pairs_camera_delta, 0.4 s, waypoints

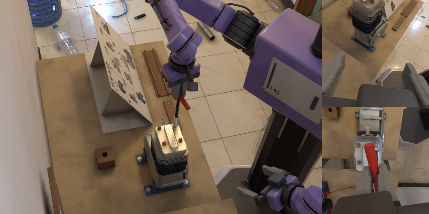R 50 -41 1457, -5 60 80, 89 -35 31, 13. L 257 205 1392, -56 -15 82, 75 -51 42, 94. Base. Camera 1592, 5 -59 -80

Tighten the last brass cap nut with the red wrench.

R: position x=+2 y=-1 z=+1 rotation rx=-0.4 ry=+9.9 rz=+13.5 grip=-3 | L: position x=+0 y=+0 z=+0 | base forward=+0 left=+0 turn_left=+0.0
